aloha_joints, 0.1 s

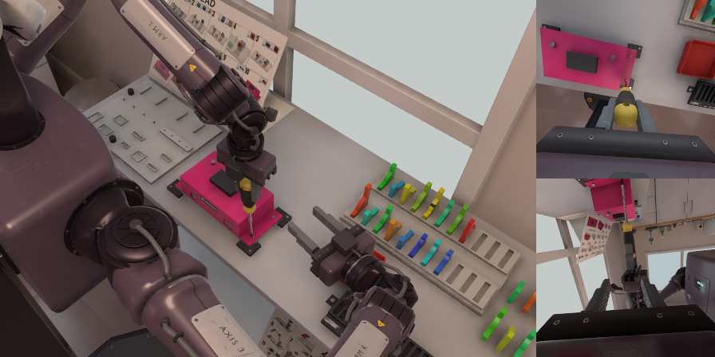R joints 86 100 -116 110 -9 70 54, 374 -269 237, 14 99 -6, -99 14 4, 50. L joints 127 -11 -118 97 -50 32 28, 376 -113 190, -1 -1 -100, 12 -99 1, 31. Torso joints 821. Base. Camera -76 -599 1038, 46 44 -77, 69 -73 0
[2.214, -0.190, -2.056, 1.698, -0.866, 0.551, 0.485, 0.28, 1.498, 1.738, -2.022, 1.920, -0.161, 1.220, 0.938, 0.46, 0.821, 0.000, 0.000, 0.000]

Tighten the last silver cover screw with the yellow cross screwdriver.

[2.304, -0.234, -2.127, 1.718, -0.731, 0.592, 0.063, 0.00, 1.500, 1.741, -2.017, 1.922, -0.165, 1.220, 0.940, 0.46, 0.819, 0.000, 0.000, 0.000]
